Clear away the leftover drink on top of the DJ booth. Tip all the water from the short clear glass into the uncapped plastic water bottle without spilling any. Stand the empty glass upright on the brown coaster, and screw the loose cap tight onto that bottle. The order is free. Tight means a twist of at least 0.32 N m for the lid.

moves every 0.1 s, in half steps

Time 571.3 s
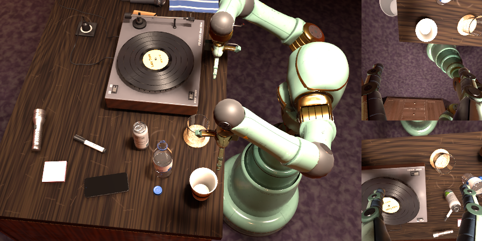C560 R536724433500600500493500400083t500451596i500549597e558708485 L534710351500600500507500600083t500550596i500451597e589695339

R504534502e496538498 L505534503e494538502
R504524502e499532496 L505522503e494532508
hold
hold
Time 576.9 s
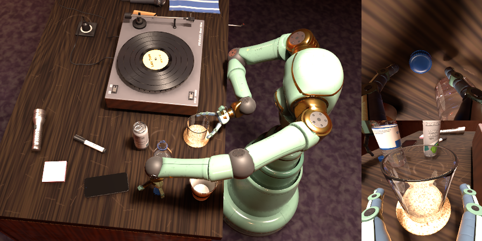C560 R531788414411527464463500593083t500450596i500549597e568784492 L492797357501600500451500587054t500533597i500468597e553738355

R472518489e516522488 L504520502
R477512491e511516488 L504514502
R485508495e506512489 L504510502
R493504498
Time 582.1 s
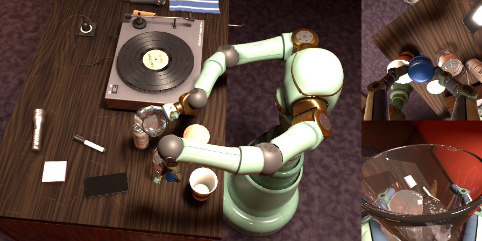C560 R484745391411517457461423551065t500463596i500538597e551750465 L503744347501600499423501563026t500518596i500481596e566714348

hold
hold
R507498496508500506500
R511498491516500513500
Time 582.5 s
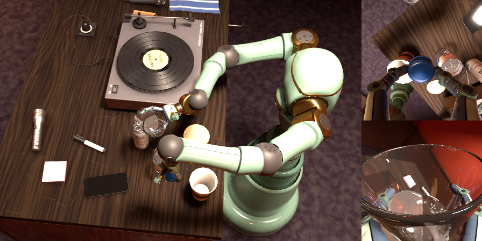C560 R484745390411516457462422549065t500462596i500538597e551750464 L503744347501600499423501563026t500518596i500481596e566714348

R511496488517500514500
R509496489517500514500
R509496492519500516500
R509494492519500516500
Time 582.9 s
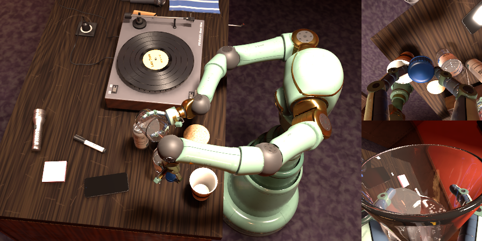C560 R486745387409512459472411536065t500462596i500538597e552748462 L503744347501600499423501563026t500518596i500481596e566714348

R507492496517500514500
R504490499517500514500
R504490502513500509500
R506494500508500506500
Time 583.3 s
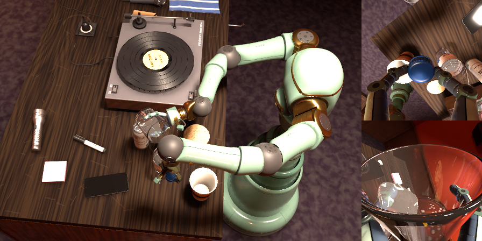C560 R486744386409509460480406526065t500462596i500538597e552747461 L503744347501600499423501563026t500518596i500481596e566714348

R504494502504500505500
R504494502505500503500
R504494502507500505500
R504494502505500506500
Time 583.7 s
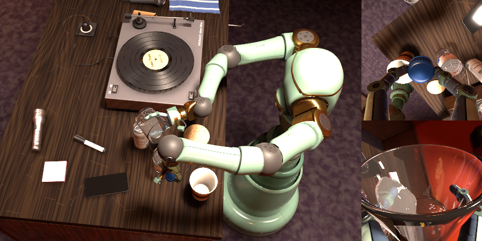C560 R486743386408507461483404522065t500462596i500538597e552746461 L503744347501600499423501563026t500518596i500481596e566714348

R504494502504500505500
R504496502505500503500t500532495i500454486
R506496500507500505500e499490493
R506494500507500505500
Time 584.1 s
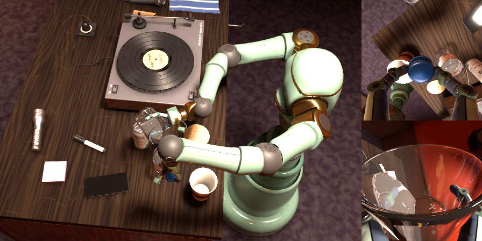C560 R487743386408506461486403518064t500463596i500538597e552745461 L503744347501600499423501563026t500518596i500481596e566714348

R504494502504500505500
R504494502504500505500
R504494502505500503500
R504494502507500505500
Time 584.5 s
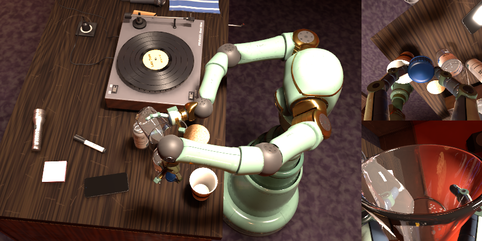C560 R487742385408505461489402514064t500463596i500538597e552744461 L503744347501600499423501563026t500518596i500481596e566714348

R504496502507500505500
R504496502505500503500
R504494502504500505500
R506494500505500506500
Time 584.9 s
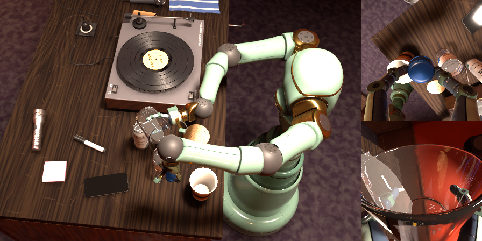C560 R487742385408503461492401511064t500463596i500538597e552744460 L503744347501600499423501563026t500518596i500481596e566714348

R506496500507500505500
R504494502505500503500
R504494502504500505500
R504494502504500505500
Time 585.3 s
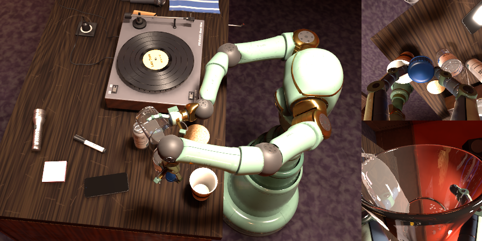C560 R487741385408502461495400507064t500463596i500538597e552743460 L503744347501600499423501563026t500518596i500481596e566714348

R504496499507500505500
R504494499507500505500
R504494502505500503500
R504496502505500503500
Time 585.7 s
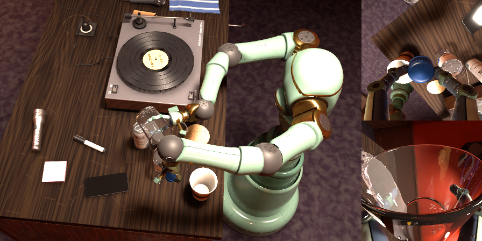C560 R487740384408501462498400502064t500463596i500538597e552742460 L503744347501600499423501563026t500518596i500481596e566714348

R504496502505500506500
R506494500505500506500
R506494500505500503500
R504494502505500503500
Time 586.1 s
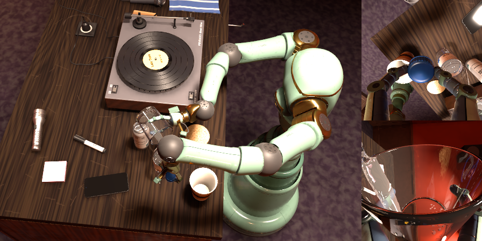C560 R488740384408500462501400498064t500463596i500538597e552742459 L503744347501600499423501563026t500518596i500481596e566714348

R504496502504500505500
R504496502505500506500
R506494500507500505500
R506494500507500505500
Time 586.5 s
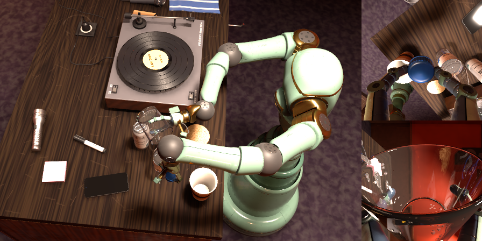C560 R488739384408498462505400494064t500463596i500538597e552741459 L503744347501600499423501563026t500518596i500481596e566714348

R506494500508500506500
R506492500509500508500
R506492498511500509500
R507492496515500511500e502490490
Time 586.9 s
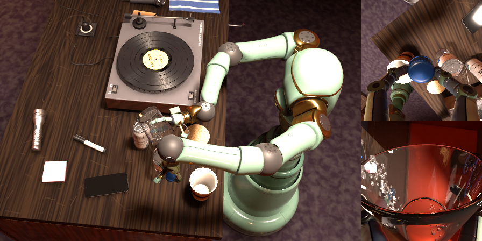C560 R488739383408495461511402486064t500463596i500538597e552740459 L503744347501600499423501563026t500518596i500481596e566714348

R509492495516500513500e503484492
R509490495516500513500
R507494499511500509500
hold
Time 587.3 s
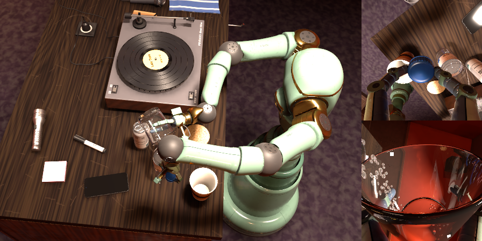C560 R489738381408492461518404477064t500463596i500538597e552738458 L503744347501600499423501563026t500518596i500481596e566714348

hold
R503496503
hold
hold
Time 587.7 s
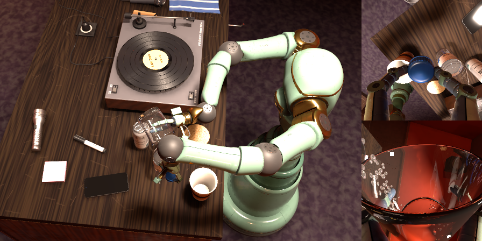C560 R489738382408492461518404477064t500463596i500538597e552738458 L503744347501600499423501563026t500518596i500481596e566714348

R506496500505500503500
R506494500507500505500
R499494508493500495500
R493496519478500484500
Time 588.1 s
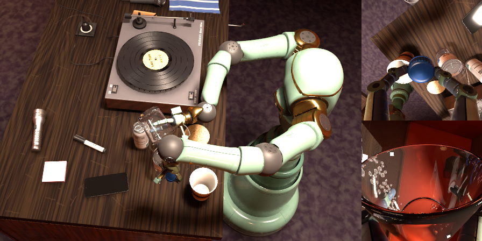C560 R489737382408493461516404479064t500463596i500538597e552738458 L503744347501600500423501563026t500518596i500481596e566714348

R488500526466500473500
R484500530460500469500
R485502532458500467500
R491504532458500467500e497516521
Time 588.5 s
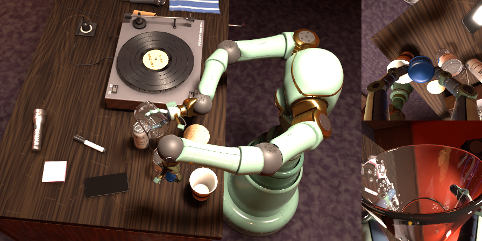C560 R485738388408503462493401509064t500463596i500538597e551741462 L503744347501600499423501563026t500518596i500481596e566714348

R503508531458502467500e497518524
R515518532457504468500e497530524
R535532531457506468500e499542530
R553542531457508468500e503554534
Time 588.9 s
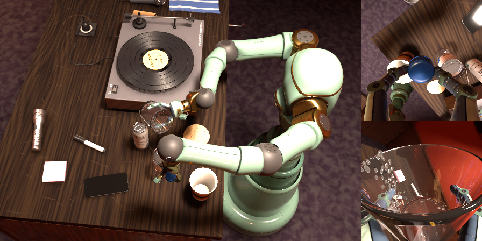C560 R490744395408513462471413541064t500463596i500538597e551748469 L503744347501600499423501563026t500518596i500481596e566714348

R563546533457510471500e508562533
R564548534455512473500e514568528
R564548532454512474500e519570526
R564550532454510474500e525572523
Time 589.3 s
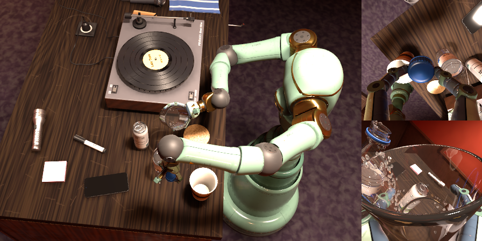C560 R504755401409518464461440569064t500463596i500538597e554762476 L503744347501600499423501563026t500518596i500481596e566714348

R564550532455510475500e531574524
R564550532453512477500e537574521
R564552532452512478500e544576520
R563554530453510480500e552574521
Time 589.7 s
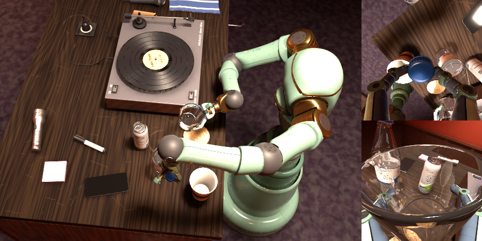C560 R517767408409521464460476588064t500463596i500538597e562779481 L503744347501600500423501563026t500518596i500481596e565714348

R555560527460510484500e556568523
R542566522468508488500e557556520
R526566512481504493500e547542518 L503498503
R511562506e533528514
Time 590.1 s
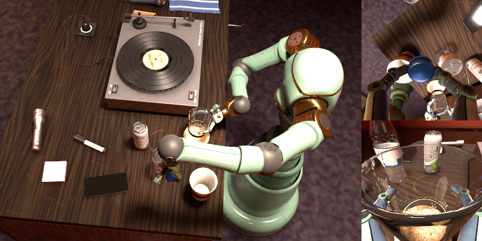C560 R524780411409521464463496593064t500463596i500538597e574791485 L503744347501600499423501563026t500518596i500481596e565714348

R504552502e522518507
R501540502500500500500e523518502
R503526503e523518496
R503516503e517514496
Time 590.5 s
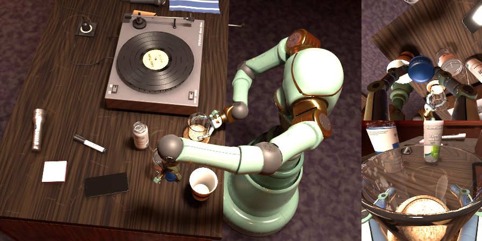C560 R525790411409521464463497593064t500463596i500539597e579796486 L503744347501600499423501563026t500518596i500481596e565714348

hold
R503500500
hold
hold
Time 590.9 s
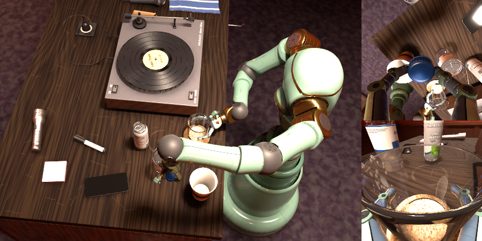C560 R525790411409521464463497593064t500464596i500539596e581797485 L503744347501600499423501563026t500518596i500481596e565714348

hold
hold
hold
hold
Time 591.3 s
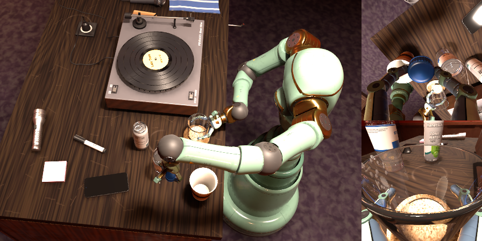C560 R525790411409521464463497593064t500464596i500539596e581797485 L503744347501600499423501563026t500518596i500481596e565714348

Rt500528496i500454488
R503500503t500514500i500476499 L502496509
Rt500499500i500500501 L502492517
R505500503t500498500i500502500 L500490524
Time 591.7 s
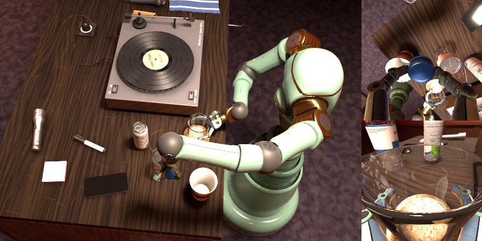C560 R525790411409521464463497593068t500462596i500541596e581797486 L503743349501600499423501563026t500518596i500481596e565714349

R508498503t500496500i500504500 L497490527
R522492510t500491500i500508500 L495490531
R538484517t500488500i500509500 L495488536
R551466522499498498500t500491500i500506500 L496486538
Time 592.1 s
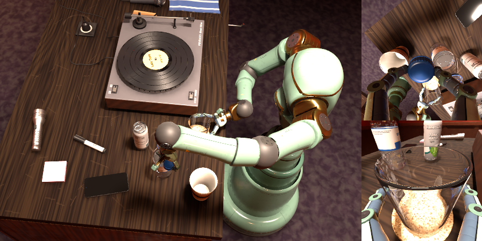C560 R531788413409521464463497593083t500451596i500550596e583798487 L501741356501600499423501563026t500518596i500481596e563713352

R551450522500496497500t500497500i500501500e499494517 L496486538
R530428514499490496500e472478508 L493488538
R506412500499484493500e451466495 L493490538
R482422479499482493500e442460479 L493492538
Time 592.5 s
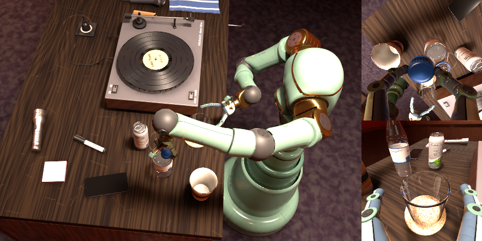C560 R535772414414525456454499589083t500450596i500550596e578794489 L499739364501600499423501563026t500518596i500481596e561711357

R462444459499482496500e444458469 L495494536
R449470447500482497500e456464467 L496498535
R443490441500484500500e464472465 L496500532501500502500
R442500436498484501500e470474462 L498500531
